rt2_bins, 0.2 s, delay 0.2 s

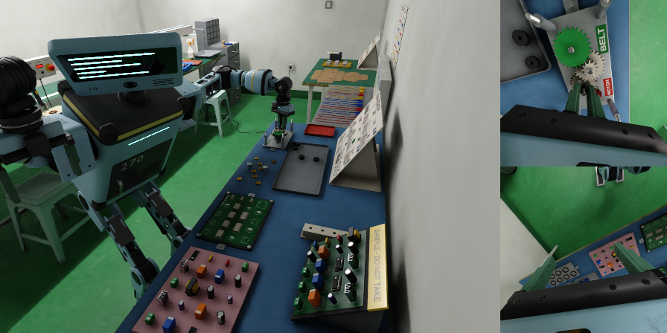R 378 -395 345, 0 0 -100, 0 100 0, 110. L 309 670 67, 0 0 -100, -98 18 0, 14. Base. Camera 1027 -575 682, -51 69 -51, 81 59 -2

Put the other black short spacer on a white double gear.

0 128 128 128 128 128 128 0 128 128 128 128 128 128 191 128 128 128
